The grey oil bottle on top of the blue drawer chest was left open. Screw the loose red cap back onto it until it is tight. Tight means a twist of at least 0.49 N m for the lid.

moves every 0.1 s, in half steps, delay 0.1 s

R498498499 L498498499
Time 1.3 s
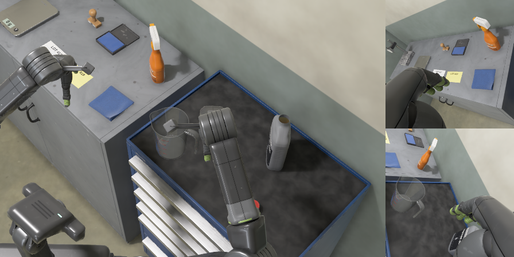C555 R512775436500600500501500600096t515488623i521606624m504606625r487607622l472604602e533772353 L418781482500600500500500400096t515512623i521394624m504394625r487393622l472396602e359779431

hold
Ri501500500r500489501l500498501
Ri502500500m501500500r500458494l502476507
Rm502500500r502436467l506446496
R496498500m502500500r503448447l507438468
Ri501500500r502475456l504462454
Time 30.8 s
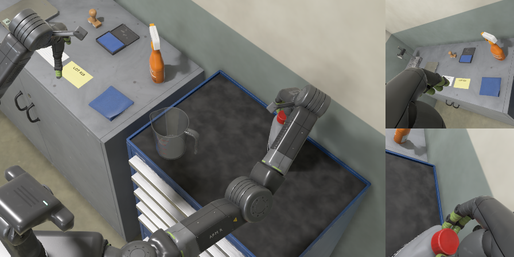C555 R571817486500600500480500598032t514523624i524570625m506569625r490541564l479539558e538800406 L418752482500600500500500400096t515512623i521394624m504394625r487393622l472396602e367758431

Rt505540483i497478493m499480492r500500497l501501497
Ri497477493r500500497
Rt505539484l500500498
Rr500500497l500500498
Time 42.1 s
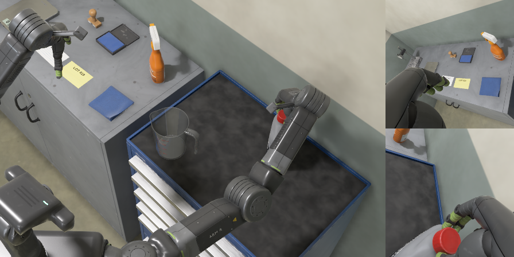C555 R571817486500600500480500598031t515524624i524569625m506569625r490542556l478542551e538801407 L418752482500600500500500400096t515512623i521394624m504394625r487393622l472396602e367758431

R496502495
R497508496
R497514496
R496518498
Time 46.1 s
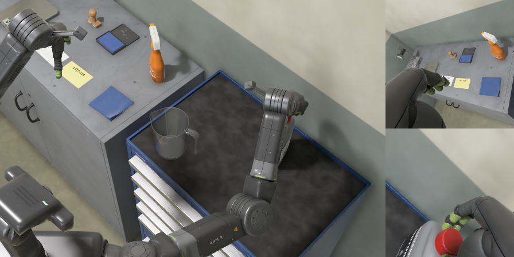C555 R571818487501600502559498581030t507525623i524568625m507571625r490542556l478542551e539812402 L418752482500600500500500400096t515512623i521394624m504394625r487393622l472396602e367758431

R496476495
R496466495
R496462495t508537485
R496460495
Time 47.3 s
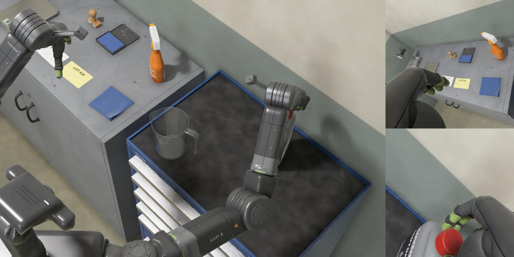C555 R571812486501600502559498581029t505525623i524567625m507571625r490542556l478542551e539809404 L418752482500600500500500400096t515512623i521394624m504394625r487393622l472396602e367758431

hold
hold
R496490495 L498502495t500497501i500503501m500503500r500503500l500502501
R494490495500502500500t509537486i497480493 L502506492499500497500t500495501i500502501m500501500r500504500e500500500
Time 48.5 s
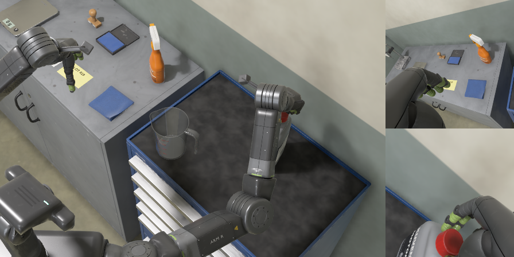C555 R566812483501600502569497573029t503525622i524566625m507571625r490542556l478542551e540812402 L427764477512599499498499400096t515508624i521398625m504398625r487397622l472398603e358762434

R470490475500522500500 L542558468498502478500e473512504
R468492474498524499500 L544562467499504477500e478512504
R466494471498524499500 L547566466499504477500e482526509
R466492471498526499500 L550566465497504476500
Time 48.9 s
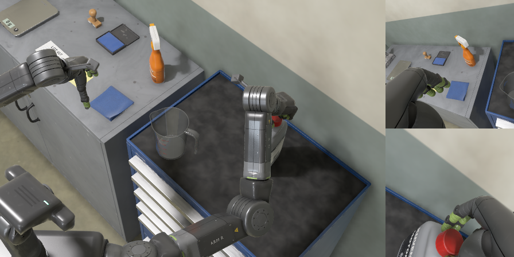C555 R561812479502600502579497562029t503525622i524566625m507571625r490542556l478542551e540813401 L436775471525597498496499400096t515508624i521398625m504398625r487397622l472398603e352765434

R465492473500526500500 L553568467497502476500
R464488474500528500500e496502503 L555566468498502474500
R460488473500528500500e517468484 L554566469499504472500
R458488472500528500500e535432464 L552566469497504471500
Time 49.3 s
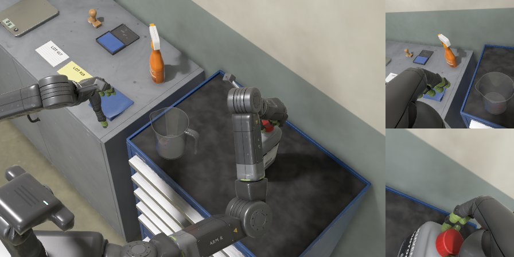C555 R555812474502600502588497547029t503525622i524566625m507571625r490542556l478542551e540813401 L448788466540591496494498400096t515508624i521398625m504398625r487397622l472398603e352776438

R463490467499528502500e539412455 L550564469498504474500
R463492467499528502500e530414459 L548560468498504474500
R466494469499528502500e518416469 L546558472498504474500e506540505
R465494473499526502500 L542554475498502474500
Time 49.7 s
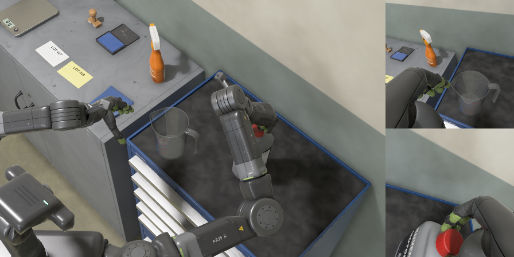C555 R548812469503600502595497530029t503525622i524566625m507571625r490542556l478542551e546797393 L458801460555583493491497400096t515508624i521398625m504398625r487397622l472398603e353787440

R465492473499526502500t512537486e504420484 L543554477498502474500e519572507
R460492473499528502500e497420487 L546554477498504474500
R462490469500530500500e493414487 L548554477498504474500
R460488468500530500500e488422494 L548552477498504474500
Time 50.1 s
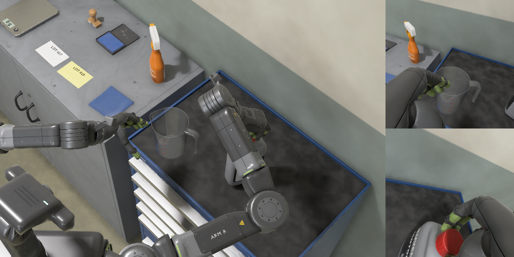C555 R542812464502600501599498513029t503525622i524566625m507571625r490542556l478542551e546782391 L468811456568572490489497401096t515508624i521398625m504398625r487397622l472398603e356800441

R464488470500528500500e486434497 L544550480498502474500
R466488471500528500500e482438500 L545546483498502474500
R466488474500526500500e481444502 L544540485499502475500
R466490474500526500500e480450503 L540538487499502477500
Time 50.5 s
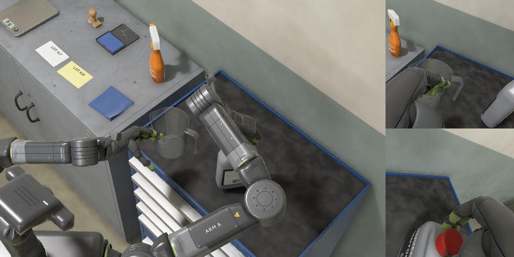C555 R535812459503600501600497494029t503525622i524566625m507571625r490542556l478542551e543771390 L478820453579560488486498401096t515508624i521398625m504398625r487397622l472398603e360814439

R465490475499524502500e479454505 L536534487499502477500
R466492478497522501500e481462506 L532532490498502478500
R470492480498520499500e481466506 L530530491498502481500
R473492479498518499500e484472505 L527526491498502481500
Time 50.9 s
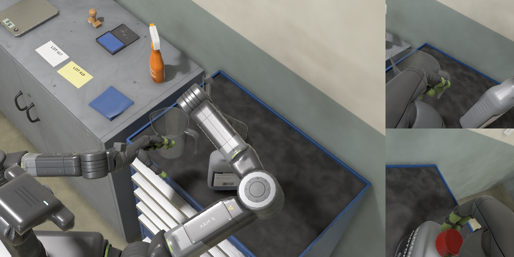C555 R529812455502600500598498479029t503525622i524566625m507571625r490542556l478542551e539763391 L486827451587548486484499401096t515508624i521398625m504398625r487397622l472398603e364825435

R476490481500518500500e486474502 L523522494499502484500
R477490484500516500500e487480503 L519518494498502486500
R481492485500514500500e489484503 L516514495499500488500
R483492489500510500500e492488503 L514512494499500488500
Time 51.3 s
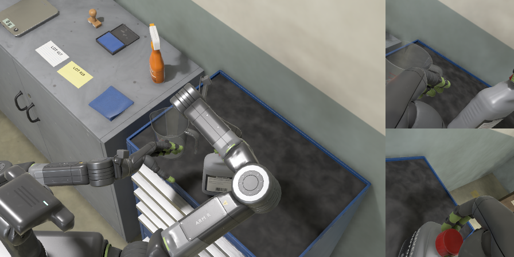C555 R525812452503600500595497468029t503525622i524566625m507571625r490542556l478542551e537759392 L491831450591539484483500402096t515508624i521398625m504398625r487397622l472398603e366833432

R487492491500508500500e496490500 L509506496
R490492493e497494501 L505504496500500496500
Rt513537486e498496499
R496490495 L499498497499500497500
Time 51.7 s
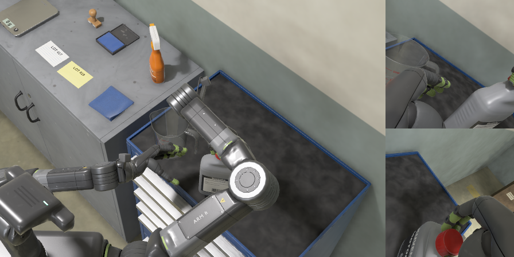C555 R524812451503600500593498463029t503525622i524566625m507571625r490542556l478542551e536758392 L493833450592535484483500402096t515508624i521398625m504398625r487397622l472398603e367835430

hold
hold
hold
hold
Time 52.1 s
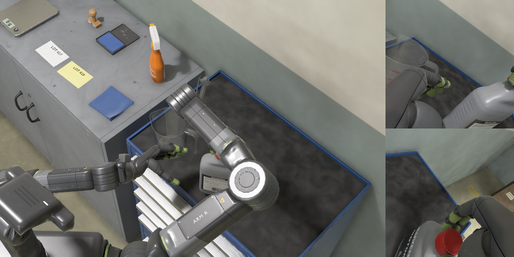C555 R524812451503600500593497463029t506524623i524567625m507571625r490542556l478542551e536758392 L493832450593534484483500402096t515508624i521398625m504398625r487397622l472398603e368836430

hold
Rt509538485 L496496495
R497492496500502500500 L494496495
hold
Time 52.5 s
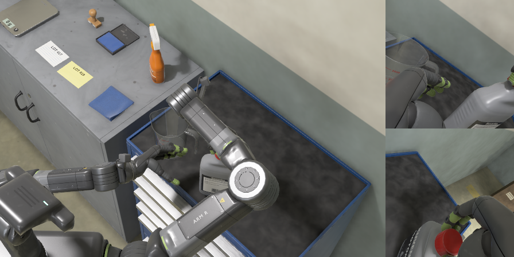C555 R524812451503600500593497463029t505525623i524567625m507571625r490542556l478542551e536758392 L493832450593534484483500402096t515508624i521398625m504398625r487397622l472398603e367836430

hold
R496492498
L497496496
hold
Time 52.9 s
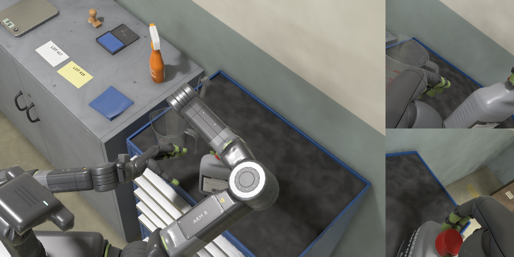C555 R524812451503600500593497463029t504525623i524566625m507571625r490542556l478542551e536758392 L493832450593534484483500401096t515508624i521398625m504398625r487397622l472398603e367836430

R496494498
R496498498
R497502496
R497504496
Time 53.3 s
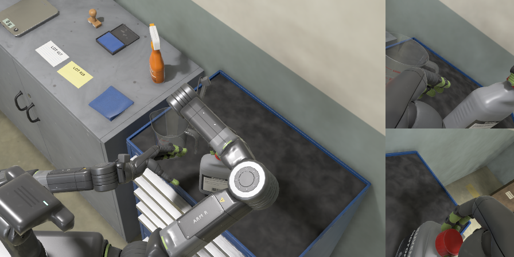C555 R524813451503600500593498463029t504525623i524566625m507571625r490542556l478542551e536758393 L493832450593534484483500401096t515508624i521398625m504398625r487397622l472398603e367836430

R497506496
R496504498
R496504498
R496502498
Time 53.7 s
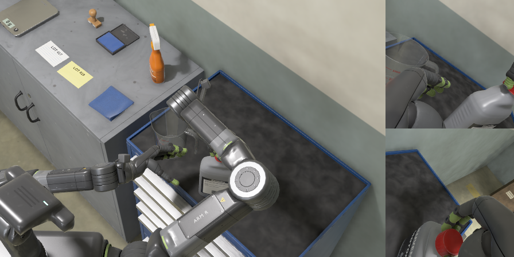C555 R524815451502600500593498463029t504525623i524566625m507571625r490542556l478542551e536759393 L493832450593534484483500402096t515508624i521398625m504398625r487397622l472398603e367836430

R497502496
R497500496
R497500496
R497498496
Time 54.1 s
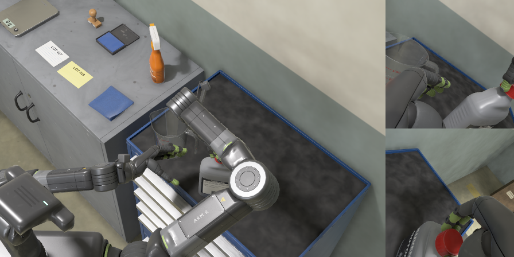C555 R524817451503600500593497463029t504525623i524566625m507571625r490542556l478542551e536760393 L493832450593534484483500402096t515508624i521398625m504398625r487397622l472398603e367836430

R497496496
R497496496
R499498497
R498500499
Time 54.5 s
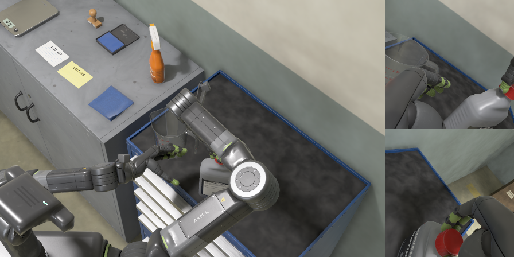C555 R524818451503600500593497463029t504525623i524566625m507571625r490542556l478542551e537760393 L493832450593534484483500402096t515508624i521398625m504398625r487397622l472398603e367836430

R496502498
R496504498
R499492497
hold
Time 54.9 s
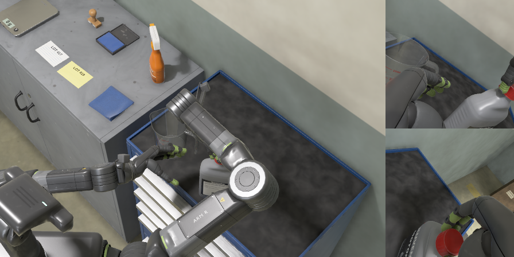C555 R523818451503600500593497463029t503525622i524566625m507571625r490542556l478542551e536760394 L493832449593534484483500402096t515508624i521398625m504398625r487397622l472398603e367836430

hold
hold
hold
hold
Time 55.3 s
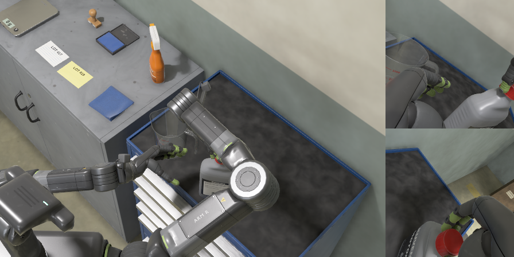C555 R524818451503600499593497463029t503525623i524566625m507571625r490542556l478542551e537760393 L493832450593534484483500402096t515508624i521398625m504398625r487397622l472398603e367836430

L503500499
R496496498 L511504501e511488506
L521508502e520478508
L531510505e530470511
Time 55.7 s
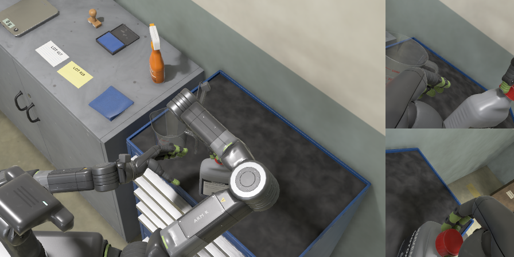C555 R524818451503600500593497463029t503525622i524566625m507571625r490542556l478542551e536760393 L494833450593534484483500402096t515508624i521398625m504398625r487397622l472398603e369834431

R499498497 L541516503e539472507
L548520502e547474504
L554522501e555478499
L559520499e561488491
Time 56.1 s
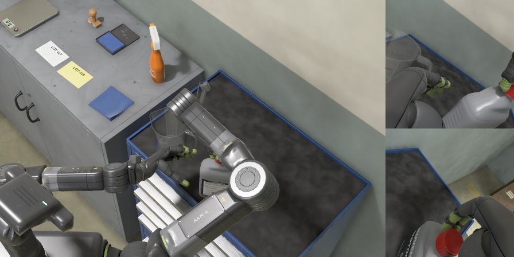C555 R524818451503600500593497463029t503525622i524566625m507571625r490542556l478542551e537760393 L503837451593534484483500402096t515508624i521398625m504398625r487397622l472398603e377829432

L556520495e560498484
R498498499t512537486m499480491 L554520492e558506478
L546520490e552508478
L539514491
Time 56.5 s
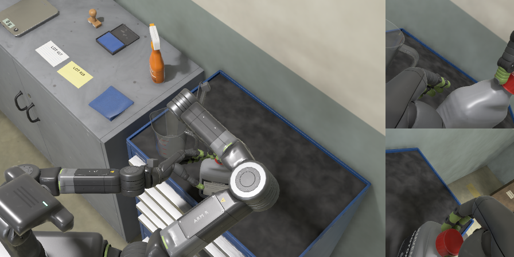C555 R524818451503600500593497463029t503525623i524566625m507571625r490542556l478542551e536760394 L514841451593534483482500402096t515508624i521398625m504398625r487397622l472398603e388830429

L529508492
L519504494
hold
L501500498
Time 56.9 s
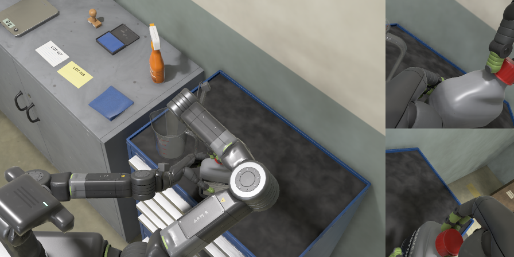C555 R524818451503600500593498463029t504525623i524566625m508570625r490542556l478542551e536760394 L520843450593534484483500402096t515508624i521398625m504398625r487397622l472398603e392830426

hold
hold
hold
Lt500493500i500505500m500506500r500506500l500501501
Lt500487500i500511500m500511500r500511500l500506503
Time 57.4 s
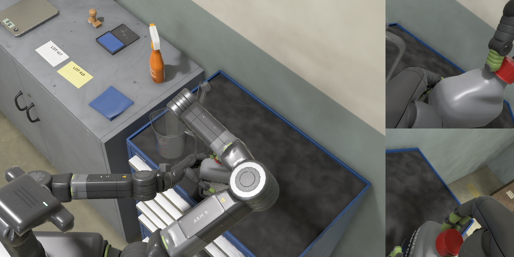C555 R524818451503600500593497463029t504525623i524566625m508571625r490542556l478542551e536760394 L520843450593534484483500402096t515508624i521398625m504398625r487397622l472398603e392830426

Lt500487500i500511500m500512500r500512500
Lt500488500i500510500m500512500r500512500l501507503
Lt500487500i500511500m500512500r500512500l501506503
Lt500487500i500511500m500512500r500512500l500510503
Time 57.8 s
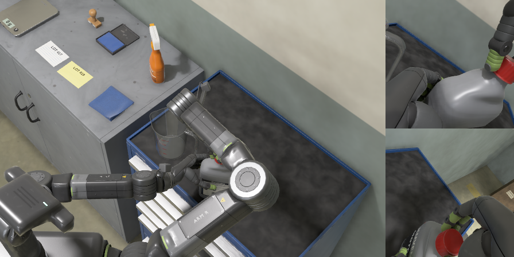C555 R524818451503600500593497463029t504525623i524566625m508571625r490542556l478542551e536760394 L520843450593534484483500402066t515493624i521412626m504412625r488412622l472405607e392830426

Lt500495500i500511500m500510500r500506500l500513502
Lt500501500i500500499m500500499r500501500l500511501
Lt500485498i500506499m500502499r500502500
Lt502468493i500513498m500506498r500503500
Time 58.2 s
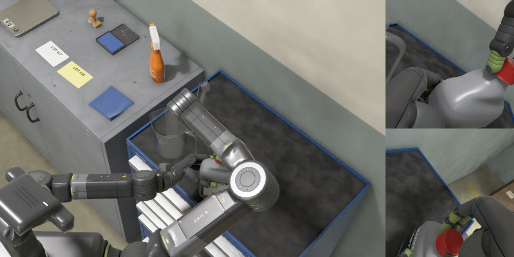C555 R524818451503600499593497463029t503525622i524566625m508571625r490542556l478542551e536760394 L520843450593534484483500401055t516488624i521418625m504418625r488419622l473420610e392830426

Rt513537486m498480492 Lt503458488i499521497m500511498r500505499
Lt503461488m500512498r500506499
Lt503460487i499524496m500515497l500503500
Lt503461487i500523496m500514497
Lt503464489i500522497m501513498
Lt502467491i500520497m501512498l501500500
Lt502470492i500518497m501511498r501505500
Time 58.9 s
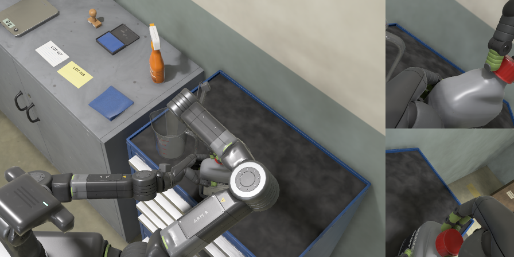C555 R524818451503600500593497463029t503525623i524566625m507571625r490542556l478542551e536760394 L520843450593534484483500402051t515484624i521418625m504419625r487419622l473421610e392830426

Lt501473493i500515498m500510498r501504500
Lt501475495m500509499l499499500
L497496496t501476496i499513499m500508499
Lt501477496r500503499
hold
Lt501475495
Lt502471493i500516498m500510498r500504500
Lt502468492i500518498m500511498
Rt514538486 Lt502467491i500519497r500505500l501501500
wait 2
